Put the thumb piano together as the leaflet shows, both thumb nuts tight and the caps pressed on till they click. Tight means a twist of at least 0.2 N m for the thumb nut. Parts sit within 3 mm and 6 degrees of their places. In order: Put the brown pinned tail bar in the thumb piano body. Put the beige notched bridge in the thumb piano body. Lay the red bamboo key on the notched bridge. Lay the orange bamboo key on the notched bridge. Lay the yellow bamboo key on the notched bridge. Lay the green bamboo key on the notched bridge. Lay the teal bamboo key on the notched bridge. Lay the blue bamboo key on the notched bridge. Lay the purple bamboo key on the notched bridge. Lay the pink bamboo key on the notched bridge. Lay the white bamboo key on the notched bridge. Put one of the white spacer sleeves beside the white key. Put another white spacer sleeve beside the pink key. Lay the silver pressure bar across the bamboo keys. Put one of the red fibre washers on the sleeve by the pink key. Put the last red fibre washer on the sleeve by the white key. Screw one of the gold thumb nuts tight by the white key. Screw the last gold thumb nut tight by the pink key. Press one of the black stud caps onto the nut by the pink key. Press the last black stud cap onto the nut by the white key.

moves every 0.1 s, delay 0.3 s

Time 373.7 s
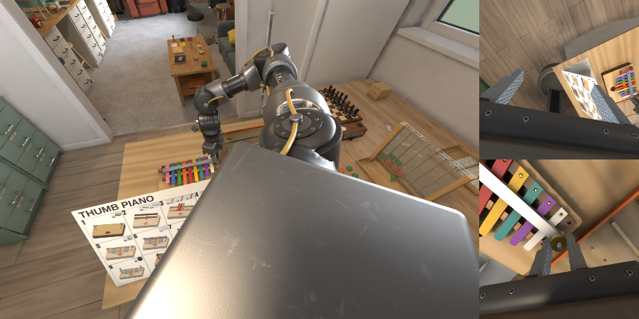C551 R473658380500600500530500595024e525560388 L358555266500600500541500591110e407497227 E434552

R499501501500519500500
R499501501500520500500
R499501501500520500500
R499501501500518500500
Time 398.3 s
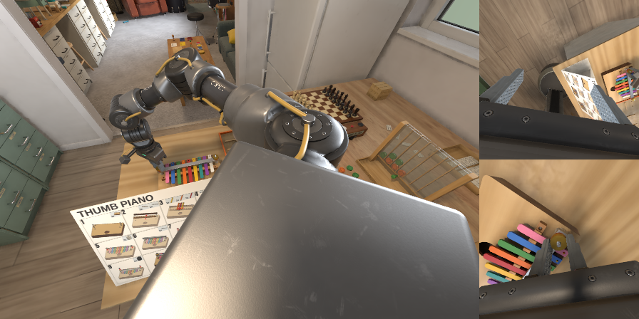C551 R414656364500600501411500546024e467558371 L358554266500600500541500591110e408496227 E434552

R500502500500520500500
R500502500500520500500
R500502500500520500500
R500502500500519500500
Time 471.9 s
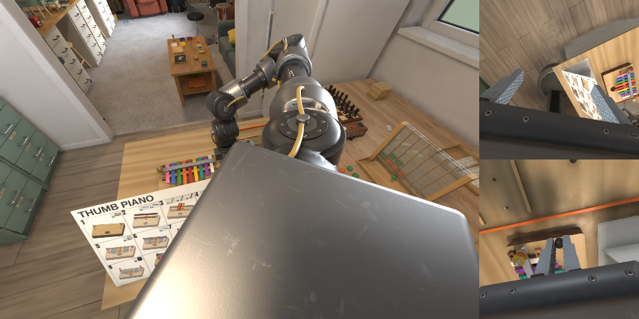C551 R486650361500600499529500404013e534555388 L358554266500600500541500591110e408496227 E434552

R456495505
R456498502
R455500500
R455501497e456499492
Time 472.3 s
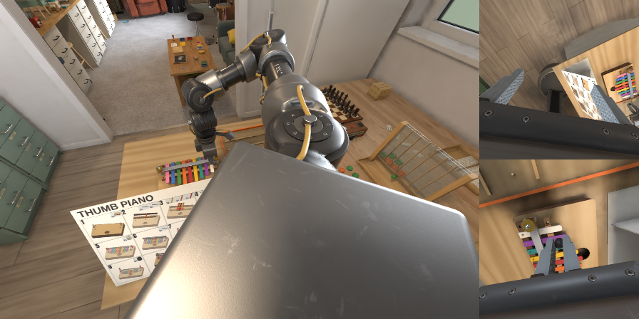C551 R468644365500600500527500404013e519552389 L358554266500600500541500591110e408496227 E434552

R455501497
R454501497500501500500
R455501498
R455500499
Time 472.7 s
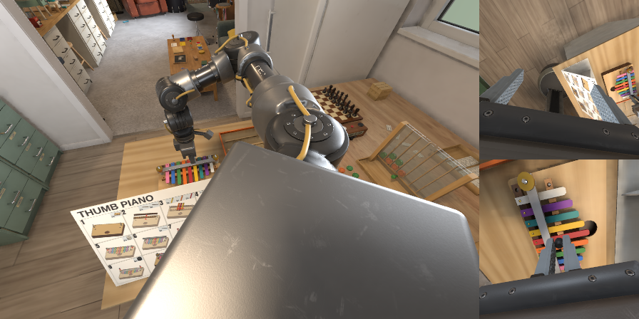C551 R450644365500600500526500404013e501553387 L358554266500600500541500591110e408496227 E434552

R456499500
R459500499
R464503498e468496482
R475506498e475493486 Le501501501
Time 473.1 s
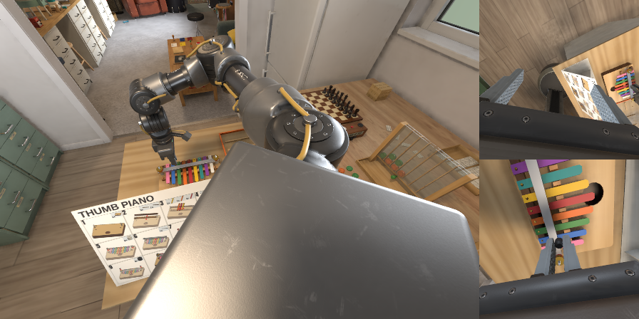C551 R431645364500600500526499403013e484554381 L358555266500600500541500591110e408497227 E434552

R483506499e484496489
R492504500 Le502502501
hold
hold
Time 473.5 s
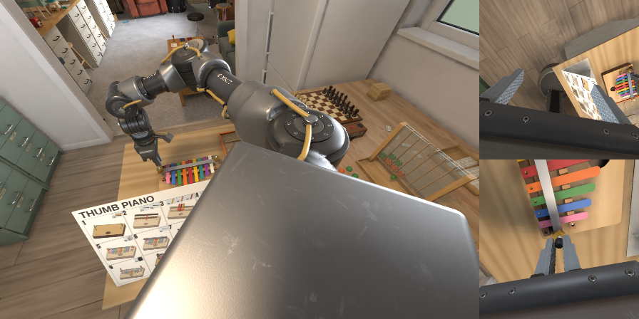C551 R416647364500600500526500403013e471553374 L358555266500600500541500591110e408497227 E434552

hold
hold
hold
R500503500
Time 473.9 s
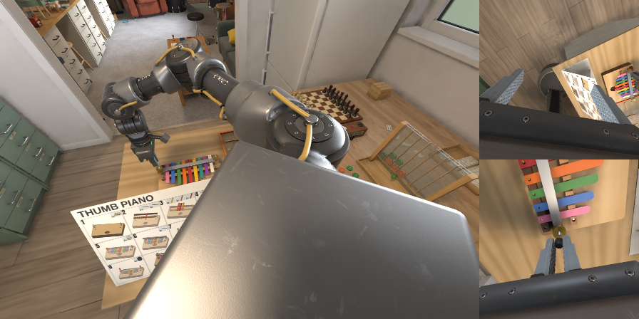C551 R414647364500600500526500403013e469553372 L358554266500600500541500591110e408496227 E434552

R500507500
R501509499
R500509499
R500507499
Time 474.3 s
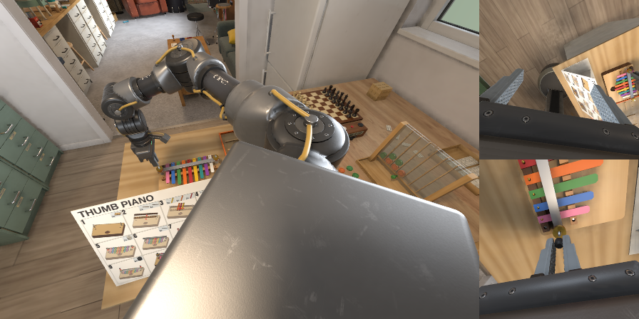C551 R414647364500600500526500403013e469553373 L358554266500600500541500591110e408496227 E434552

R500505499
hold
hold
hold
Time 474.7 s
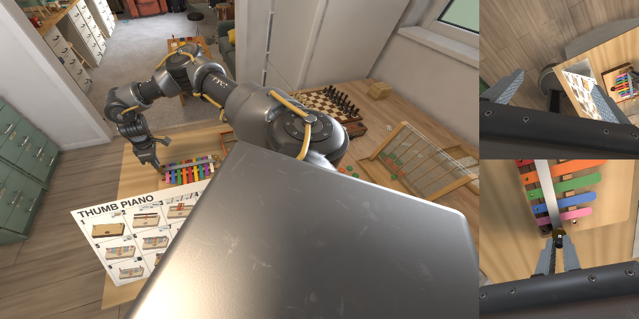C551 R414651364500600500526500403013e468556372 L358554266500600500541500591110e408496227 E434552

R500500500
R500501499
R500502499
R500503500
hold
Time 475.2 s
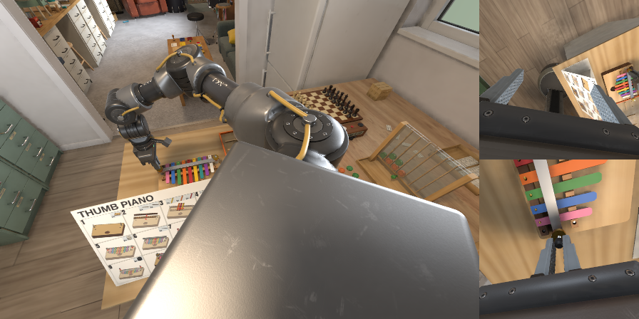C551 R414651364500600500526500403013e468556372 L358554266500600500541500591110e408496227 E434552

R501503500
hold
hold
hold
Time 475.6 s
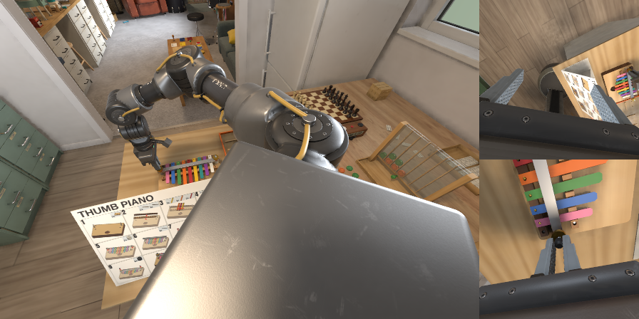C551 R414652364500600500526500403013e468557372 L358554266500600500541500591110e408496227 E434552

R500500500
R500501500
hold
R500502499
hold
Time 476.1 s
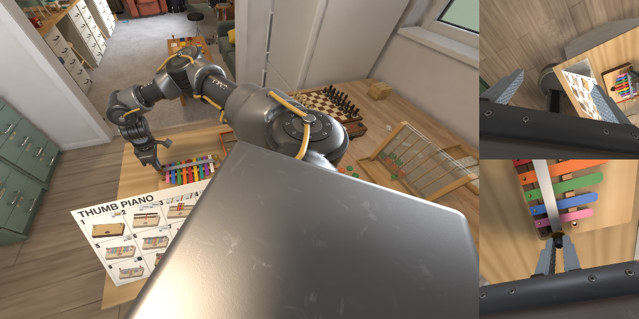C551 R414653364500600500526500403013e468557372 L358554266500600500541500591110e408496227 E434552

hold
R500500500
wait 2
R500501500
hold
R500502500
hold
R500503500
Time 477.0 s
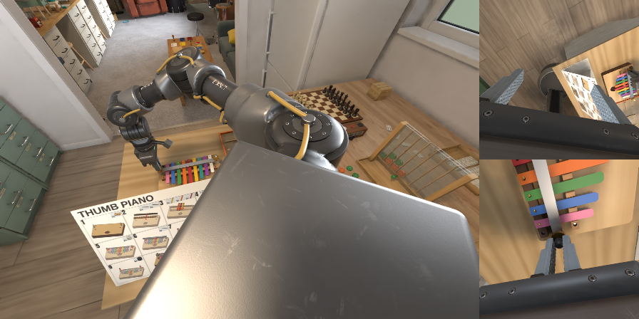C551 R414653364500600500526500403013e468557372 L358554266500600500541500591110e408496227 E434552

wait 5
R500504500
R501505500
hold
R501505500
hold
hold
hold
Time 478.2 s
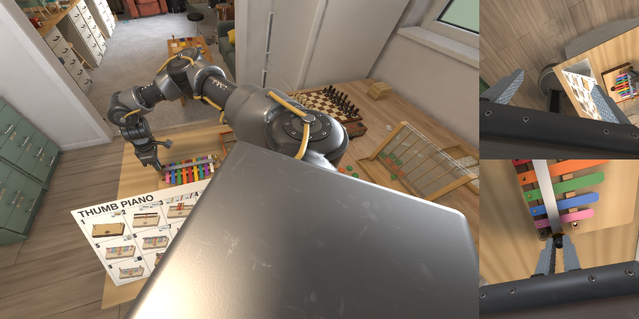C551 R414654364500600500525500403013e468558372 L358554266500600500541500591110e408496227 E434552

hold
R500505500
R500506500
hold
R500507500
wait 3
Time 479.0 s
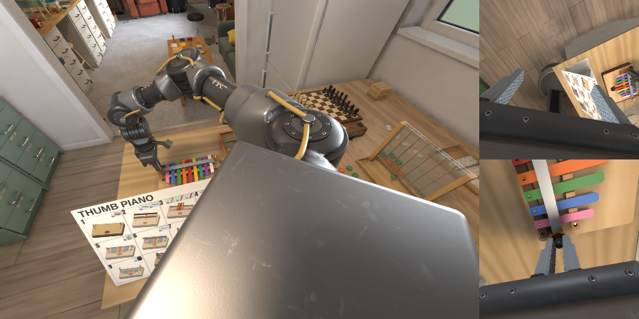C551 R414654364500600500525500403013e467558372 L357554266500600500541500591110e408496227 E434552

hold
hold
R500508500
hold
R500509500
hold
R500510500
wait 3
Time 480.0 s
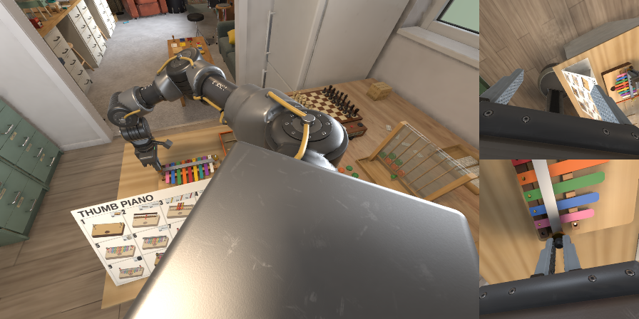C551 R414654364500600500525500403013e467558372 L357554266500600500541500591110e408496227 E434552

hold
R500507500
R500506500
R500504500e499498499
R500502500
R500501500
R500499500
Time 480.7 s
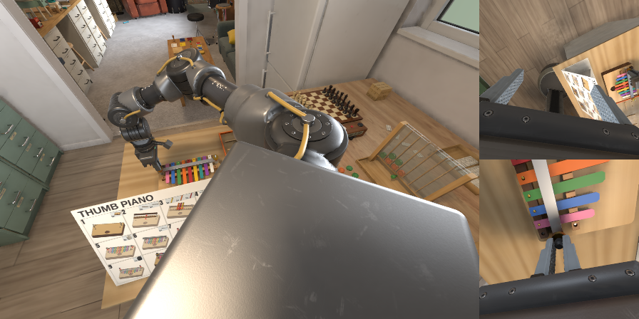C551 R414654364500600500526500403013e467558372 L358554266500600500541500591110e408496227 E434552

R500498500
R500496500
hold
R500496500
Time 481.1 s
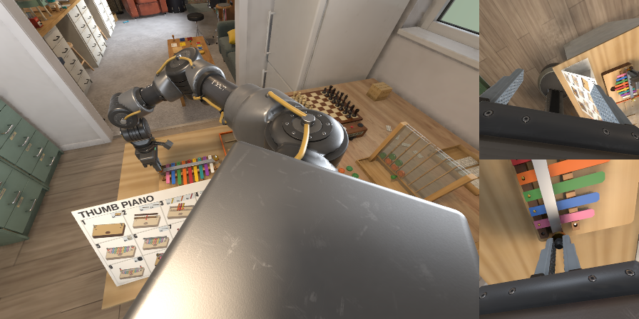C551 R414655364500600500526500403013e467557371 L358555266500600500541500591110e408497227 E434552

hold
R499497500
hold
hold
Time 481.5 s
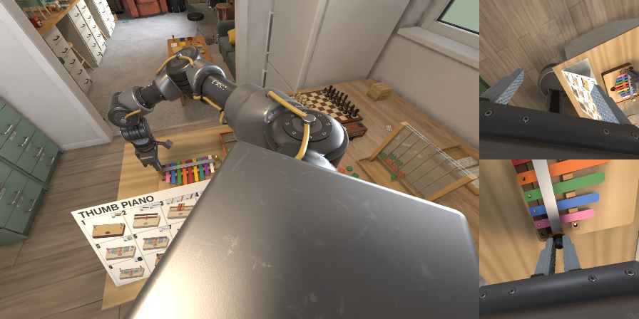C551 R414654364500600500526500403013e468557371 L358555266500600500541500591110e408497226 E434552

hold
R500498499
R500499499
hold
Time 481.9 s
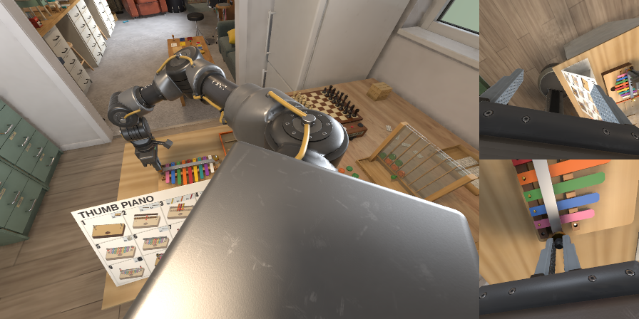C551 R414654364500600500526500403013e468557371 L358555266500600500541500591110e408497226 E434552

R500500500
hold
hold
hold
R501499500500500500517
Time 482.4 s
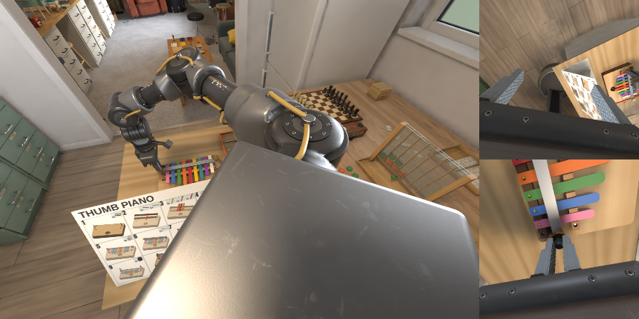C551 R414655364500600500526500403013e468557371 L358555266500600500541500591110e408497226 E434552

hold
hold
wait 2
R500500499
hold
